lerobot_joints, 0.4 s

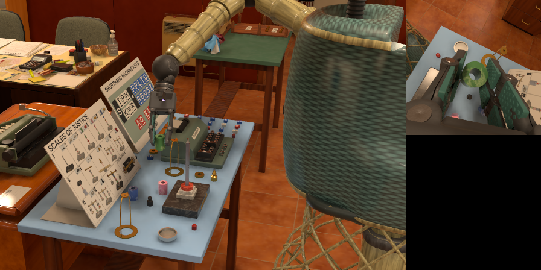R joints 105 36 61 118 -58 -38 -51, 573 56 268, -21 56 -80, 94 35 0, 31. Torso joints 795. Base. Camera -141 1404 997, 35 -83 -42, -92 -40 3
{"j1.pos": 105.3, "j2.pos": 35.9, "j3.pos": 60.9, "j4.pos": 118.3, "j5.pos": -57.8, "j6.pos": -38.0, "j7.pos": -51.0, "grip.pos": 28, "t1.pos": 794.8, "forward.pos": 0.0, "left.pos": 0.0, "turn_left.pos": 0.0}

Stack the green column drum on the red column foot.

{"j1.pos": 109.0, "j2.pos": 46.1, "j3.pos": 58.8, "j4.pos": 126.2, "j5.pos": -57.9, "j6.pos": -41.0, "j7.pos": -53.1, "grip.pos": 20, "t1.pos": 793.1, "forward.pos": 0.0, "left.pos": 0.0, "turn_left.pos": 0.0}
